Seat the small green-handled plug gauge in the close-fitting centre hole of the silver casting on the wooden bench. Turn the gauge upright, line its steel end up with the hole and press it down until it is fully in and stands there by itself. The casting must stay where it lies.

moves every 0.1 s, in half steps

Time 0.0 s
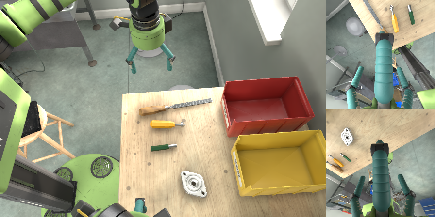C561 R486619247500600500505500400102e443591201 L486627360500600500505500400102e441593408

L500500500500500500460
L501506496501508496460
L501516492501518492460e493494508
L503534482503538482471e489498513
L501548475504556474500e484506519
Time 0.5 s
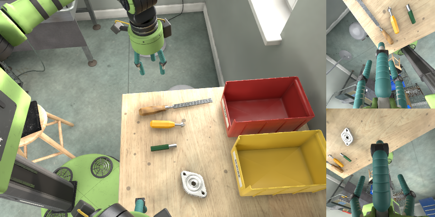C561 R486619247500600500505500400102e443591201 L487631358506600501493501400054e440592409

L502562467509572467500
L502568462512580464500
L504574458515584461500
L504574457521586459500
L504574457525584458500
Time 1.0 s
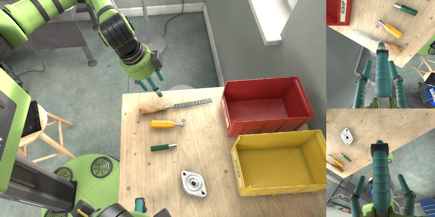C561 R486619247500600500505500400102e443591201 L488645350533594500441521422054e438598412

L504572457531582459500
L502572456536580458500
L502572456540578458500
L502570458544572459500
L503568460544566459500
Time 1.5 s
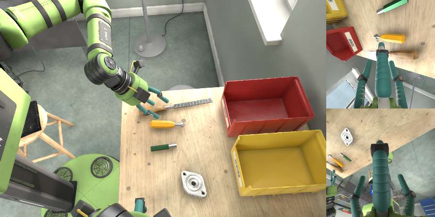C561 R486619247500600500505500400102e443591201 L488661342559581499422557473054e439607411

L501556466540556464500
L500542474531542471500
L500526483520528482500
hold
hold
